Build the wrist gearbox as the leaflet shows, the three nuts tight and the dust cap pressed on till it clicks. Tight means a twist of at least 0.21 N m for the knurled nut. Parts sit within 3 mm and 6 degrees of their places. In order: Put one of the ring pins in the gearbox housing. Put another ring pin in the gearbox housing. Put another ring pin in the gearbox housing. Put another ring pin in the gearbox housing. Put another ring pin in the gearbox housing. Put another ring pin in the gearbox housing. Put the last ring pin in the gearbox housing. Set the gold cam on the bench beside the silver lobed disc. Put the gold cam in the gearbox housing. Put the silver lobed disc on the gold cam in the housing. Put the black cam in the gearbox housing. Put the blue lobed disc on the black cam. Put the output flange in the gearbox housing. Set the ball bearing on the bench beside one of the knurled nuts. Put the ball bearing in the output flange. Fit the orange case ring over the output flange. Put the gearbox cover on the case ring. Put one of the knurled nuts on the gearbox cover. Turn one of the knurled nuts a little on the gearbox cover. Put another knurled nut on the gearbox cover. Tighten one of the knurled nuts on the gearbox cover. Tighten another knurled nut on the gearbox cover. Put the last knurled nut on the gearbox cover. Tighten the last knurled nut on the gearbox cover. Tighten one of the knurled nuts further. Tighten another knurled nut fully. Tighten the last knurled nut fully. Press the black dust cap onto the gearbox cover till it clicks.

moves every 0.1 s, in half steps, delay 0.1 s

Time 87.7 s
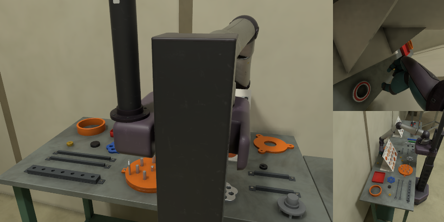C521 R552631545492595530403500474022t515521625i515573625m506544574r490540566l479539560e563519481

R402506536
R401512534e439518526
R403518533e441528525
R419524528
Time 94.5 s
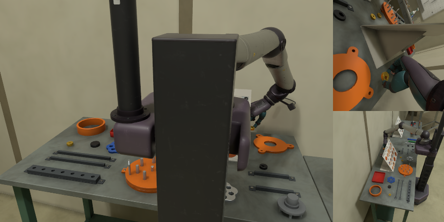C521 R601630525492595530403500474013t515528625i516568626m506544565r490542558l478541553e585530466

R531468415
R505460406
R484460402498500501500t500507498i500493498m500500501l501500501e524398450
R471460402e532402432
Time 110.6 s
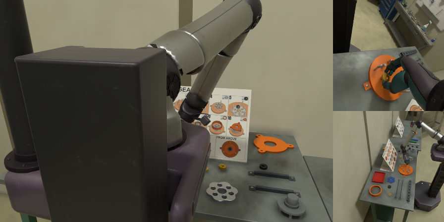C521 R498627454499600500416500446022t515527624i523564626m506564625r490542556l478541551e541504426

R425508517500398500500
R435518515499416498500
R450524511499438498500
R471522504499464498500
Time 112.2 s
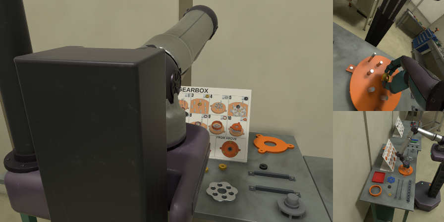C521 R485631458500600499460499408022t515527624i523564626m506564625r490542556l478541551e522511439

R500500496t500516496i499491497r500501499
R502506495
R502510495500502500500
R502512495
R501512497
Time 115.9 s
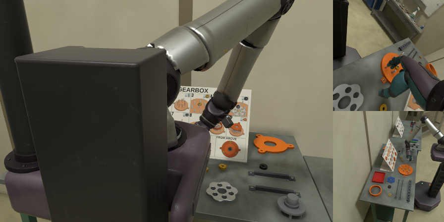C521 R521622441500600500400500492076t515501624i524592625m506592625r490541566l479539560e556495406

R610556446500584500500e570542389
R588566456500568500500e558556412
R555568472502548499500e543560442
R527554486502530499500
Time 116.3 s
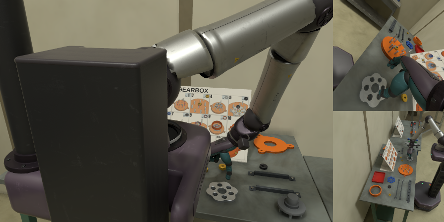C521 R538631433499600500407499538076t515501624i524592625m506592625r490541566l479539560e567500387

R508534494
hold
hold
hold
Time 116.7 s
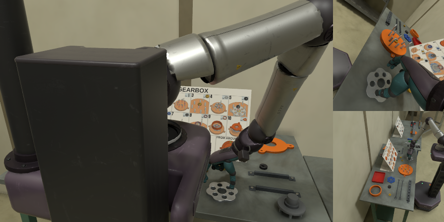C521 R541637432500600500411499546076t515501624i524592625m506592625r490541566l479539560e571507383

hold
hold
hold
R496498500
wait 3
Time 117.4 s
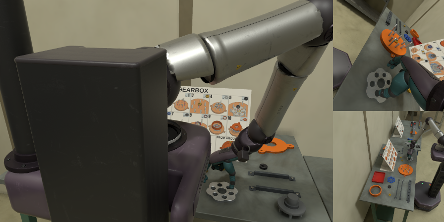C521 R540637433500600501411499546076t515501624i524592625m506592625r490541566l479539560e571507383

hold
R500514500
R503528501
R503538501
R502536499
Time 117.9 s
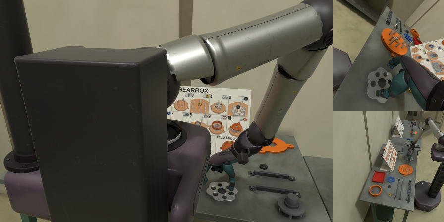C521 R541639433500600500411499546076t515501624i524592625m506592625r490541566l479539560e571508384

R499528498
R499520498
hold
R499506498t499499500
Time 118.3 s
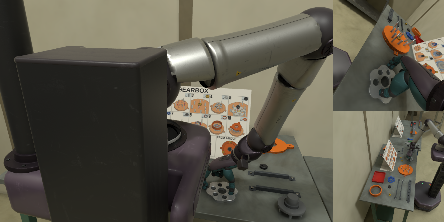C521 R541644433499600501411499546075t516502625i524592625m506592625r490541566l479539560e572513384

hold
Rt499504500i500495500m500495500
hold
Ri500495500
Rt500505500i500495500m500495501
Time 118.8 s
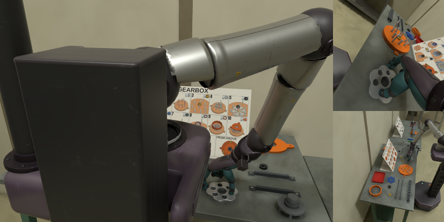C521 R541644433500600501411499546073t515502624i524589625m506590625r490541566l479539560e572514384

Rt500506500i500494500m500495501
Ri500494500
Rt500501500i500500501m500495500
Ri500501500
Rm500495500
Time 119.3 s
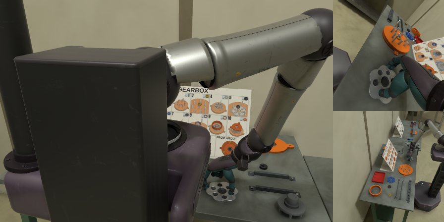C521 R541644433499600501411499546068t515503624i524585626m506587625r490541566l479539560e572514384

Rt500507501i500498500m500498500
Rt500519500i499492500m500493499r500500498l500500498
Rt501530497i499486499m500487498r500500497l500500497
Rt501534496i499484499m500485498l501500497
Ri499483498m499484497r500500497l501501497
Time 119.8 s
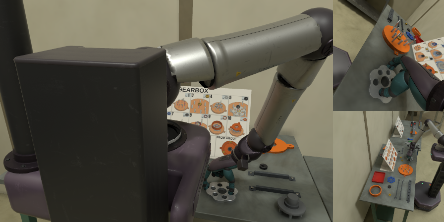C521 R541644433500600501411500546065t515505624i523585625m507586625r490541564l479539558e572514384

Rt502533495r500500497
Rl500500498
Rr500500497l500500498
hold
R499502498r500501497l500501498
R497484499
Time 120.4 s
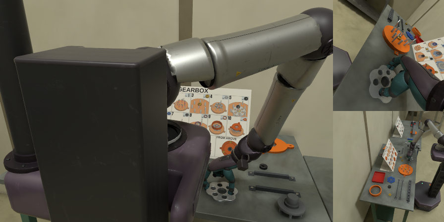C521 R541644433500600500411500546064t515506624i523585625m506585625r490541559l479540554e572514384

R496462500500500500500
R487426506500498500500r499501498l500501499
R474398509500494500500
R451388519500492500500
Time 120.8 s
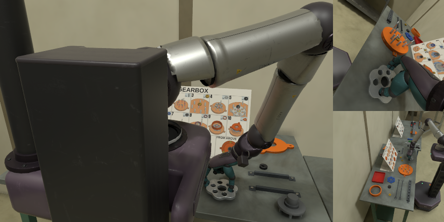C521 R540639433500600500411499546064t515506624i523585625m506585625r490542557l479541552e571509384

R429394527500490500500
R409414537500488500500
R396436543498488501500e452446556
R385458547498488501500e452466571
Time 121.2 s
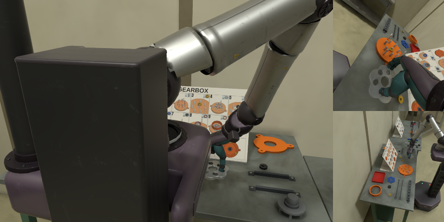C521 R531622437500600501409499541064t515506624i523585625m506585625r490542556l478541552e565494386

R379474548500488500500e453482577
R377486549500488500500
R377494549500488500500
R377502549500488500500
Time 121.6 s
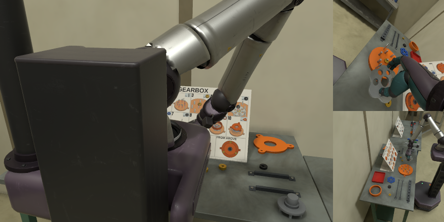C521 R512617446499600500406499535064t515506624i523585625m506585625r490542556l478541552e558490398

R377512549500490500500
R385526547502490499500
R396540543502492499500
R426548530
